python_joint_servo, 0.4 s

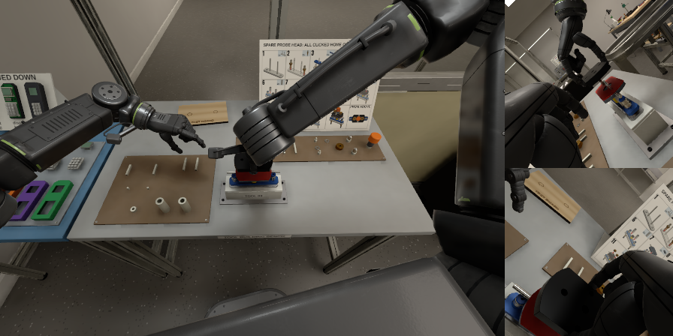R joints 128 25 -128 135 66 -70 123, 425 -89 154, 0 0 -100, 98 -21 0, 33, tips 13 7 105, 14 70 105, 6 36 53, -8 34 48, -17 32 45. L joints 78 34 -85 71 144 -74 -87, 518 61 133, -15 -40 -90, 32 84 -43, 46, tips 12 1 103, 13 -79 103, 5 -36 62, -8 -33 55, -18 -32 50. Torso joints 740. Base. Head -13 53. Camera 126 -16 535, 58 -14 -80, -23 -97 0
right.servo_j([2.237, 0.445, -2.236, 2.349, 1.152, -1.220, 2.153])
right.gripper.move(0.033)
right.move_thumb(0.013, 0.007, 0.105)
right.move_index(0.014, 0.070, 0.105)
right.move_middle(0.006, 0.036, 0.053)
right.move_ring(-0.008, 0.034, 0.048)
right.move_little(-0.017, 0.032, 0.045)
left.servo_j([1.366, 0.599, -1.487, 1.242, 2.514, -1.283, -1.519])
left.gripper.move(0.046)
left.move_thumb(0.012, 0.001, 0.103)
left.move_index(0.013, -0.079, 0.103)
left.move_middle(0.005, -0.036, 0.062)
left.move_ring(-0.008, -0.033, 0.055)
left.move_little(-0.018, -0.032, 0.050)
torso.move(0.740)
base.move(0.000, 0.000, 0.000)
head.move(-0.228, 0.931)

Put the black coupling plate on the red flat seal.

right.servo_j([2.211, 0.425, -2.244, 2.340, 1.137, -1.233, 2.177])
right.gripper.move(0.018)
right.move_thumb(0.016, 0.039, 0.098)
right.move_index(0.016, 0.041, 0.098)
right.move_ring(-0.008, 0.035, 0.048)
right.move_little(-0.017, 0.032, 0.046)
left.servo_j([1.366, 0.600, -1.487, 1.243, 2.514, -1.283, -1.518])
left.move_thumb(0.012, 0.001, 0.102)
left.move_ring(-0.008, -0.033, 0.054)
head.move(-0.227, 0.930)
